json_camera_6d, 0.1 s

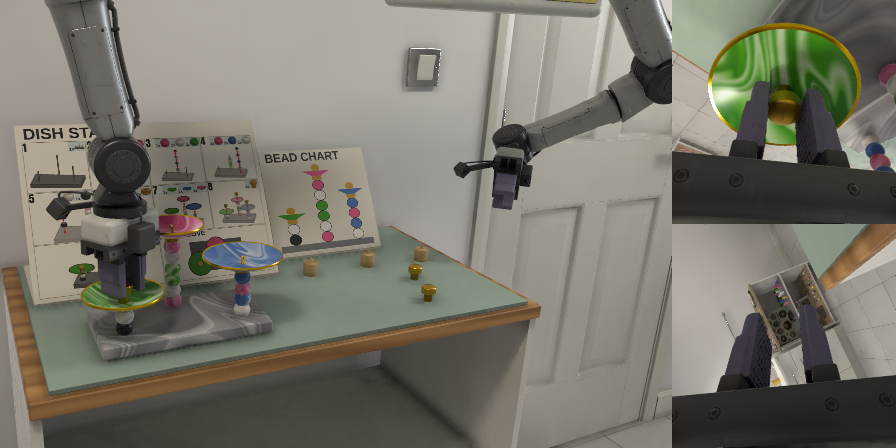R 333 -55 1386, -28 66 -70, 8 74 66, 26. L -296 82 968, -6 95 30, 49 -23 84, 24. Base. Camera 1304, 5 -96 -29
{"right": {"position": [0.333, -0.055, 1.386], "rotation": [-0.955, -0.133, 0.264, 0.080, 0.743, 0.664], "gripper": 0.026}, "left": {"position": [-0.296, 0.082, 0.968], "rotation": [-0.871, -0.193, 0.451, 0.487, -0.231, 0.842], "gripper": 0.024}, "base": [0.000, 0.000, 0.000]}

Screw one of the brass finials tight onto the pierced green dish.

{"right": {"position": [0.333, -0.054, 1.386], "rotation": [-0.955, -0.133, 0.264, 0.080, 0.744, 0.664], "gripper": 0.026}, "left": {"position": [-0.297, 0.082, 0.966], "rotation": [-0.548, -0.278, 0.789, 0.835, -0.119, 0.538], "gripper": 0.000}, "base": [0.000, 0.000, 0.000]}
